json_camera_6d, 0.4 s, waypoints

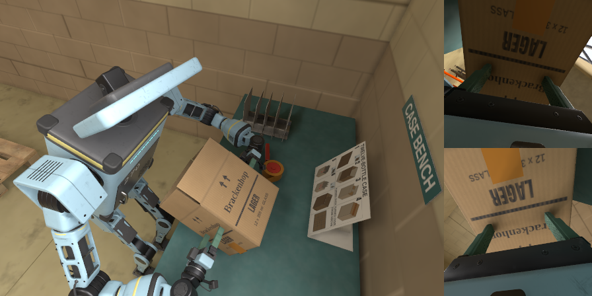R -31 306 901, 39 -64 66, -48 47 74, 101. L 83 118 1082, -39 64 -66, 47 -47 -74, 101. Base. Camera 1070, 4 -70 -72
{"right": {"position": [-0.031, 0.306, 0.901], "rotation": [0.788, 0.604, 0.120, -0.476, 0.473, 0.741], "gripper": 0.101}, "left": {"position": [0.083, 0.118, 1.082], "rotation": [0.788, 0.604, 0.119, 0.474, -0.473, -0.743], "gripper": 0.101}, "base": [0.000, 0.000, 0.000]}

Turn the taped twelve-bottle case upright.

{"right": {"position": [-0.030, 0.304, 0.927], "rotation": [0.373, 0.762, 0.529, -0.826, 0.013, 0.564], "gripper": 0.100}, "left": {"position": [0.081, 0.131, 1.100], "rotation": [0.374, 0.763, 0.527, 0.822, -0.010, -0.569], "gripper": 0.100}, "base": [0.000, 0.000, 0.000]}
